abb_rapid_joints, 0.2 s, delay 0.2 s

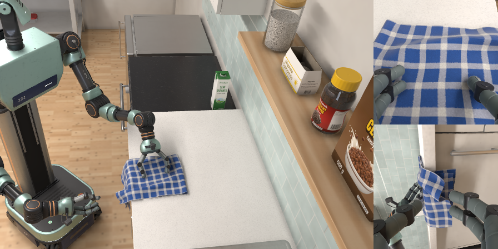R joints 14 14 80 90 -61 100, 616 -143 906, 54 83 -17, -9 -14 -99, 36, tips 0 -27 146, 12 26 146, -12 26 147. L joints 33 -4 81 19 -74 53, 712 121 930, 60 -38 -70, -60 -80 -8, 84, tips 0 52 145, 12 -50 147, -12 -49 147. Torso joints 700. Camera 1348 -701 2194, -38 62 -68, 80 59 9
T_ROB_R: MoveAbsJ [13.7,13.9,79.9,90.2,-60.7,99.8], vmax, fine, tool0;
T_ROB_R: g_MoveTo 35.8;
T_ROB_R: Set_thumb [0.0,-26.9,145.5];
T_ROB_R: Set_index [11.5,26.0,146.3];
T_ROB_R: Set_middle [-11.5,26.1,146.6];
T_ROB_L: MoveAbsJ [32.7,-3.9,80.9,19.3,-74.0,53.2], vmax, fine, tool0;
T_ROB_L: g_MoveTo 84.4;
T_ROB_L: Set_thumb [0.0,52.3,145.3];
T_ROB_L: Set_index [11.5,-49.8,146.9];
T_ROB_L: Set_middle [-11.5,-48.7,146.7];
Set_torso [700.3];

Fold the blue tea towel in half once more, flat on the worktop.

T_ROB_R: MoveAbsJ [13.8,13.9,79.9,90.1,-60.8,99.8], vmax, fine, tool0;
T_ROB_R: g_MoveTo 36.0;
T_ROB_R: Set_thumb [0.0,-26.2,145.5];
T_ROB_R: Set_index [11.5,26.1,146.3];
T_ROB_R: Set_middle [-11.5,26.2,146.5];
T_ROB_L: MoveAbsJ [35.4,-1.6,76.1,21.6,-72.1,52.1], vmax, fine, tool0;
T_ROB_L: g_MoveTo 83.4;
T_ROB_L: Set_thumb [0.0,49.2,145.2];
T_ROB_L: Set_index [11.5,-50.1,146.9];
T_ROB_L: Set_middle [-11.5,-50.7,146.7];
